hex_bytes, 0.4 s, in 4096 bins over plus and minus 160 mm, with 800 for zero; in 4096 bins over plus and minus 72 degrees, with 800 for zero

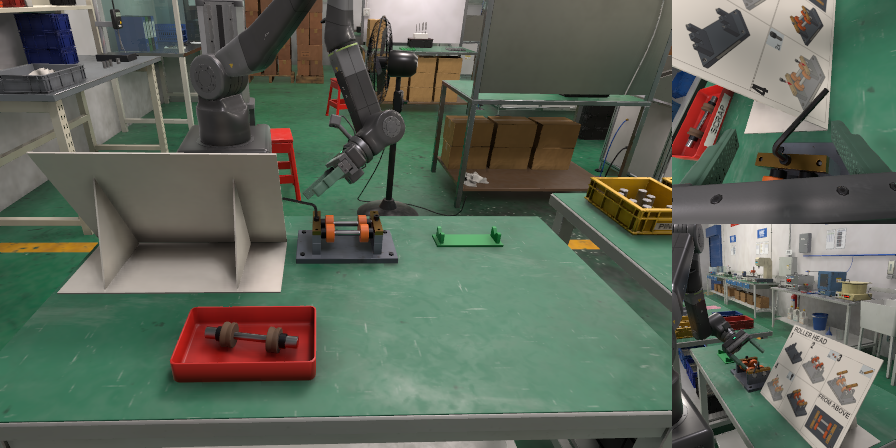R -41 375 875, -71 51 -49, -26 45 86, 90. Base. Camera 504, 1 46 89, 100 -2 0

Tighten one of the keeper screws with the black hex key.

7E579F7E76C55FB4C8000800800800
